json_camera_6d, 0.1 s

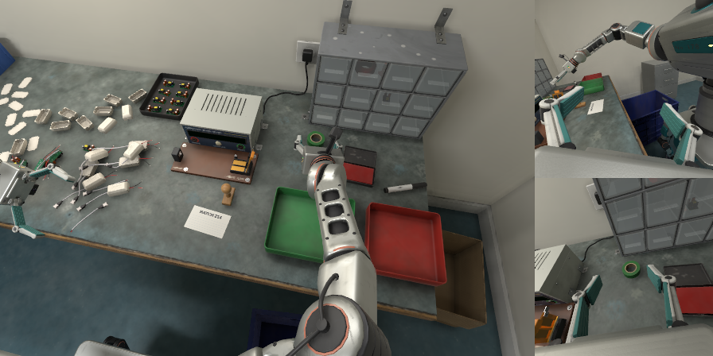R 150 -110 865, 6 -45 89, 99 10 -2, 92. L -530 76 713, 90 40 -18, -42 90 -10, 144. Camera 819, -3 -51 -86
{"right": {"position": [0.150, -0.110, 0.865], "rotation": [0.078, -0.885, -0.458, 0.995, 0.099, -0.022], "gripper": 0.092}, "left": {"position": [-0.530, 0.076, 0.713], "rotation": [-0.124, -0.172, -0.977, -0.422, 0.901, -0.105], "gripper": 0.144}}

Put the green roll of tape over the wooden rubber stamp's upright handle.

{"right": {"position": [0.155, -0.133, 0.917], "rotation": [0.106, -0.907, -0.407, 0.981, 0.162, -0.107], "gripper": 0.092}, "left": {"position": [-0.530, 0.075, 0.713], "rotation": [-0.125, -0.172, -0.977, -0.422, 0.901, -0.104], "gripper": 0.144}}
